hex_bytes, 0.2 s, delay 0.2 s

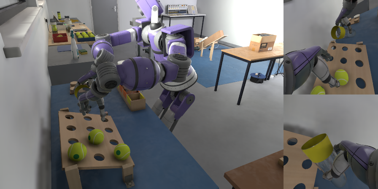R -281 479 896, 1 99 -16, -100 0 -5, 67, tips 15 6 125, 24 88 126, 7 89 125, -10 42 56. L -188 436 655, 0 100 0, 86 0 -51, 79, tips 15 0 125, 24 -94 125, 6 -94 125, -10 -40 66. Base. Camera 668, 0 46 89, 100 0 0

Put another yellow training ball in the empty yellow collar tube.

80080080080080080073E8008008008008008008008008008008008008008008008008008002F08008008008008008008008008008008008007FA7F5800
